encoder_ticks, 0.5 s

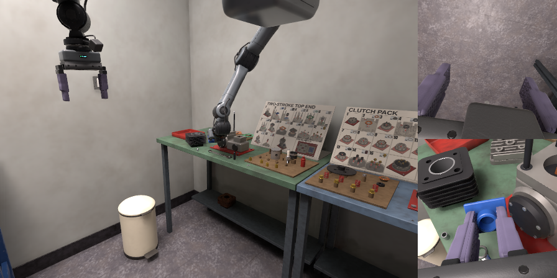R joints 48 9 -133 58 -30 -77 0, 460 -222 78, 74 -46 -48, -53 -85 0, 25. L joints 8 84 -22 117 -80 -11 118, 325 458 361, 0 0 -100, 0 -100 0, 94. Torso joints 699. Base. Camera -405 679 403, 68 -68 -25, -71 -71 -1
2591,2145,540,2709,1710,1177,2051,25,2141,3007,1795,3379,1138,1919,3385,94,699,0,0,2048

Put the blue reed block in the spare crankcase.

2608,2381,738,3094,1720,1103,2197,0,2141,3007,1795,3380,1138,1918,3386,94,699,0,0,2048
